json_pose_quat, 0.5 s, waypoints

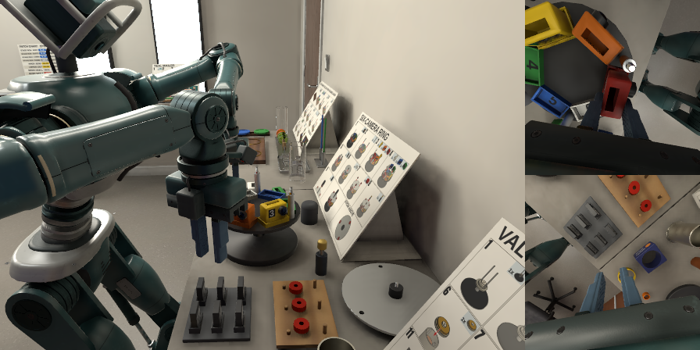R 347 -314 198, 0 0 -100, 87 -50 0, 24. L 343 22 154, 0 0 -100, -100 0 0, 29. Base. Camera 424 -774 505, 1 93 -37, 100 -2 -2
{"right": {"position": [0.347, -0.314, 0.198], "rotation": [0.001, -0.865, -0.501, 0.000], "gripper": 0.024}, "left": {"position": [0.343, 0.022, 0.154], "rotation": [0.001, -0.706, 0.709, 0.002], "gripper": 0.029}, "base": [0.000, 0.000, 0.000]}

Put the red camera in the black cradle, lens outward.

{"left": {"position": [0.343, 0.022, 0.138], "gripper": 0.019}}
